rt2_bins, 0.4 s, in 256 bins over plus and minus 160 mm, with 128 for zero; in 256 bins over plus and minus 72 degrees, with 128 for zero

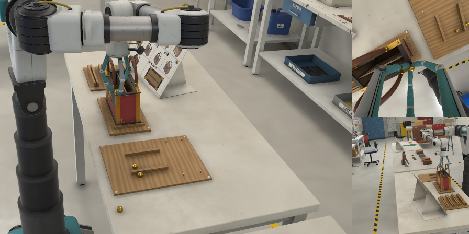R 317 41 158, 0 0 -100, -91 -42 0, 13, tips 0 -9 200, 13 5 199, -13 8 199. Base. Camera -138 -1256 909, 41 75 -53, 90 -43 8

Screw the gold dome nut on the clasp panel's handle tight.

0 128 128 128 128 128 88 254 128 121 131 138 131 131 120 133 131 128 128 128
